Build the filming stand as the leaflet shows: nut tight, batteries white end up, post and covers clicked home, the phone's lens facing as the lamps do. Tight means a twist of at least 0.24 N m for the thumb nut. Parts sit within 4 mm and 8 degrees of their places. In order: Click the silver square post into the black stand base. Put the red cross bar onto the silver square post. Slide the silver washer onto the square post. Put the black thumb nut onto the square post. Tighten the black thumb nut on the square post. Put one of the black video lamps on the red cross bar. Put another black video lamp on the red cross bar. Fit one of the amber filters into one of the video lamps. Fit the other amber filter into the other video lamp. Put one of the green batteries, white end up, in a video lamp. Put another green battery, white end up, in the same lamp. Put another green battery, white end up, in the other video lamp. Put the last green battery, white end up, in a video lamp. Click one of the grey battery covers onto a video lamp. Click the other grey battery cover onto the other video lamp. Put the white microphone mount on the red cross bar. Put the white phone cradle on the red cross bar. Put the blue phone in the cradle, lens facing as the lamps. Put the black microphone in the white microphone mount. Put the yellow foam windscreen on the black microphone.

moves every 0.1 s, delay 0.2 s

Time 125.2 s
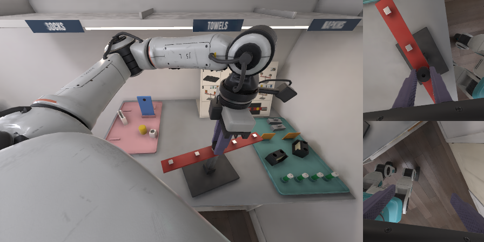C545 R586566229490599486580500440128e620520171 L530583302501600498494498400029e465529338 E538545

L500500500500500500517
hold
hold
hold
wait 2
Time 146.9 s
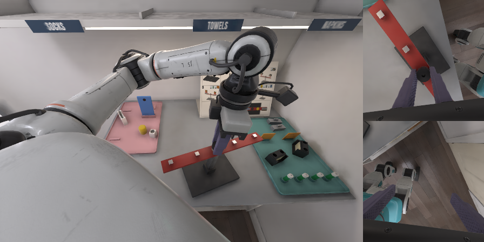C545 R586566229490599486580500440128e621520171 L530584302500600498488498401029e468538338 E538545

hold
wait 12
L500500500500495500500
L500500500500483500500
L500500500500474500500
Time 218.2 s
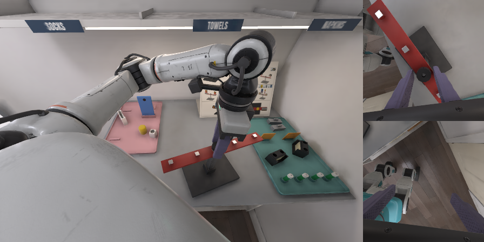C545 R586566229490599486580500440128e621520171 L530585300499600500513500599045e468541337 E538545

L500500500500500500495
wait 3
L500500500500500500495
hold
L500500500500500500495
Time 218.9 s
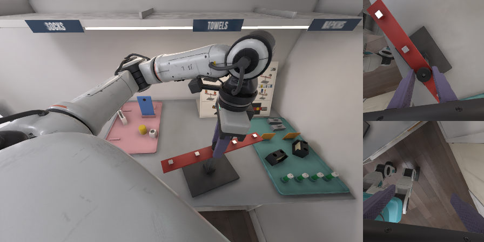C545 R586566229490599486580500440128e621520171 L530585300499600500513500599035e468541337 E538545

hold
L500500500500500500495
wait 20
L500500499500502500500
L500500499500506500500
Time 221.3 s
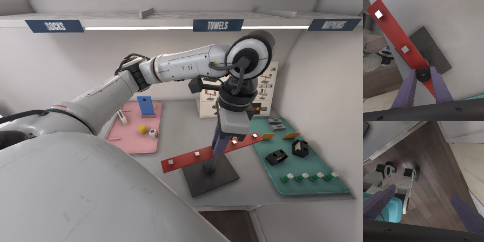C545 R586566229490599486580500440128e621520171 L530585300499600500513500599031e468541337 E538545

L500500500500510500500
L501500500499510500500
L501500499499507500500
L500500499500505500500
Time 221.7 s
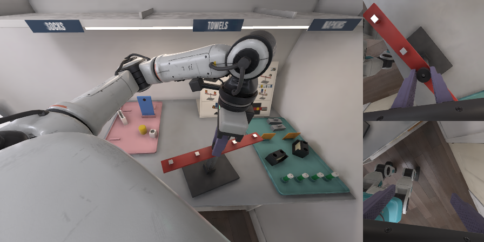C545 R586566229490599486580500440128e621520171 L529585300499600500523500597031e468541337 E538545

L500500500500504500505
L500500500500504500500
L500500500499504500500
L500500500499504500500
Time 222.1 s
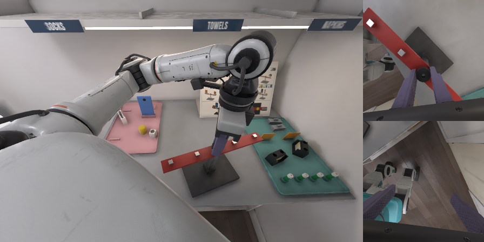C545 R586566229490599486580500440128e620520171 L529585300499600500530500595030e469541337 E538545

L500500500500503500500
L500500500500503500505
L500500500500505500500
L500500500500508500500
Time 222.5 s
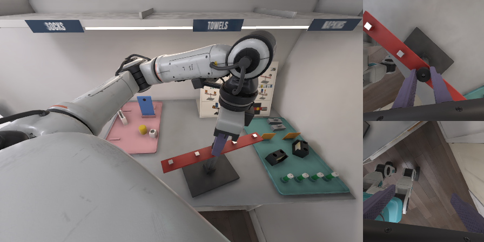C545 R586566229490599486580500440128e621520171 L529585300499600500535501594030e469541337 E538545

L500500500500510500500
L500500500500511500500
L499500500499512500500
L500500500500498500500
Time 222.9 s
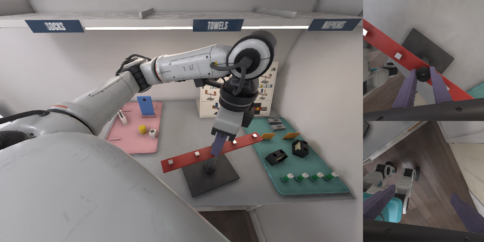C545 R586566229490599486580500440128e620520171 L529585300499600500547500588030e469541337 E538545

hold
hold
hold
hold
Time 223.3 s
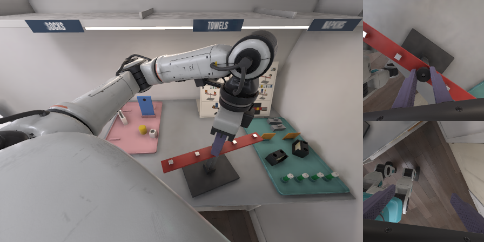C545 R586566229490599486580500440128e621520171 L529585300499600500546500589029e469541337 E538545

L500500500500499500516
hold
hold
hold
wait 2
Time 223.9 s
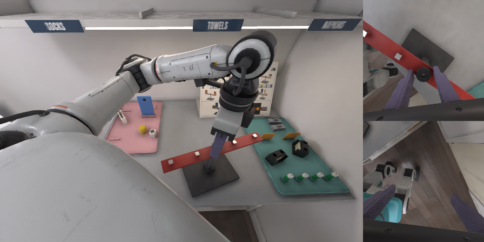C545 R586566229490599486580500440128e621520171 L529585300499600500545500589045e469541337 E538545

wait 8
L500486500e499483501
L499472501500501500500e495465501
L497468502500504500500e491460500
L494472504500508500500e489465498
L490476505500509499500e484472499
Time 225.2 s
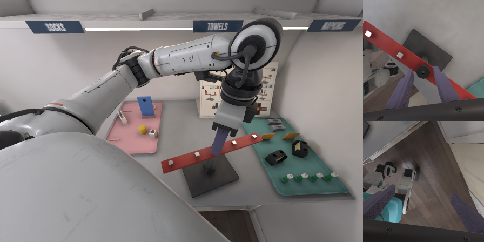C545 R586566229490599486580500440128e621520171 L529579301499600500546500589045e468534337 E538545

L486482505500509499500e481479499
L490491503501506500500
L497498501
L501500500500501500500
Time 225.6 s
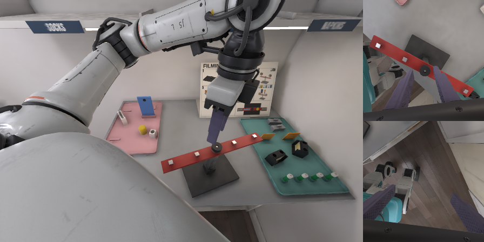C545 R586566229490599486580500440128e621520171 L525568302500600500557499582045e461521337 E538545

hold
hold
hold
L500500500 B500500505
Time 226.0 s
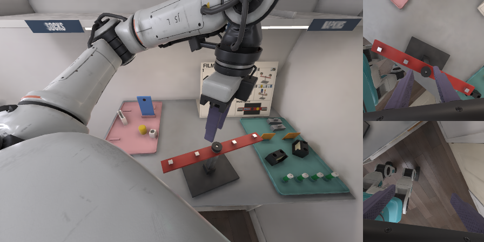C545 R586566229490599486580500440128e621520171 L524568303500600501559499581045e461520337 E538545

B500500514
B500500524
L499500501 B500500534
R500500501 B500500543
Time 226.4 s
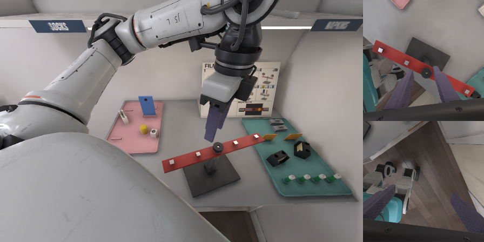C545 R586566229490599486580500440128e620520171 L524568303500600501559499581045e461520337 E538545

B500500551
L499500500 B500500558
L499500500500499500500 B500500565
B500500570
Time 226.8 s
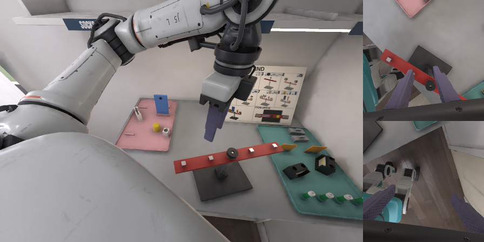C545 R586566229490599486580500440128e621520171 L524568303500600501559499581045e460520337 E538545

B500500574
B500500576
B500500578
B500500579
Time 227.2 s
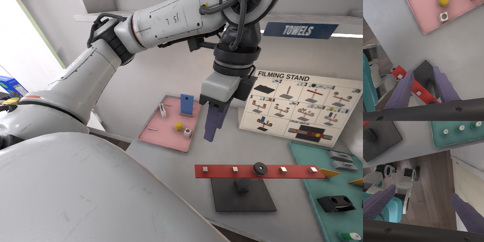C545 R586566229490599486580500440128e621520171 L524568303500600501558499582045e460520337 E538545

R499500501 B500500578
B500500575
R500500500 B500500572
B500500567
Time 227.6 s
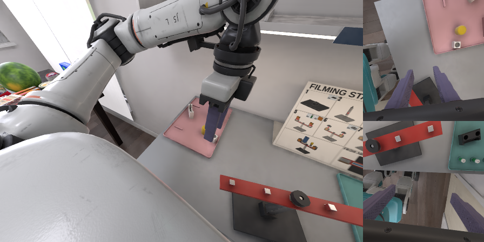C545 R586566229490599486580500440128e621520171 L524568303501600501558499582045e460520337 E538545

B500500561
B500500554
R500500499 B500500546
B500500538
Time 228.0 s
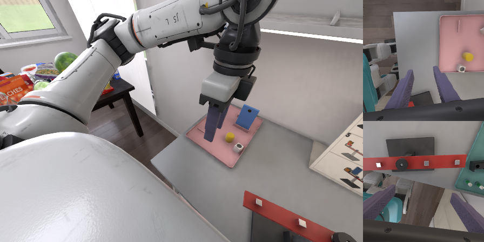C545 R586566229490599486580500440128e621520171 L524568303501600501558499582045e460520337 E538545

B500500529
L501500499 B500500519
B500500509
R501500499
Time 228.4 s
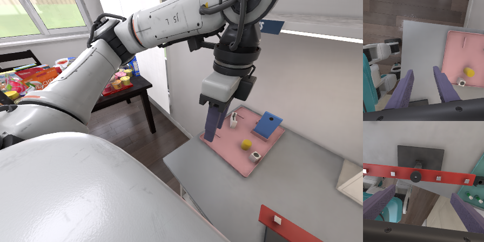C545 R586566229490599486580500440128e621520171 L524568303501600501558499582045e460520337 E538545

hold
L500500500500501500500
hold
hold
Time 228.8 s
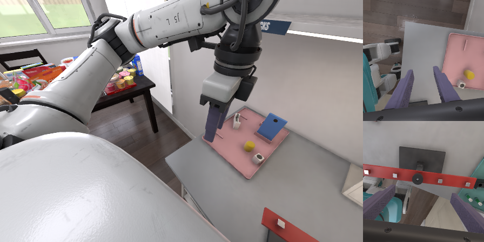C545 R586566229490599486580500440128e621520171 L524568303500600501558499582045e461520337 E538545

E497500
E482500
E456501
E425502
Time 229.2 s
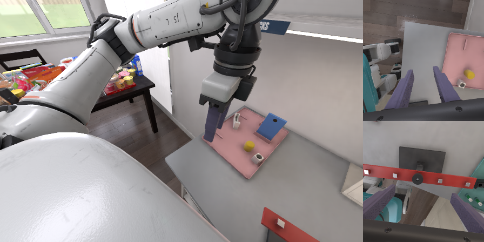C545 R586566230490599486580500441128e621520172 L524568303500600501558499582045e460520337 E538545

E395502
E371503
E353503
E344504
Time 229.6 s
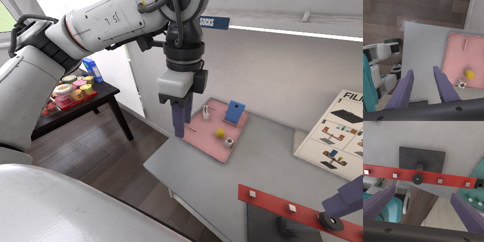C545 R581566257495599484596500471128e633520214 L498567306500600501528499596045e426520316 E518545

E344504
E353503
E371503
E396502
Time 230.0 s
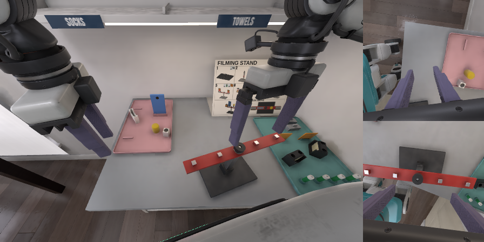C546 R545565300506599484593500537128e613519300 L450567286499600501461499592045e388520250 E480546

E427502
E459501
hold
hold
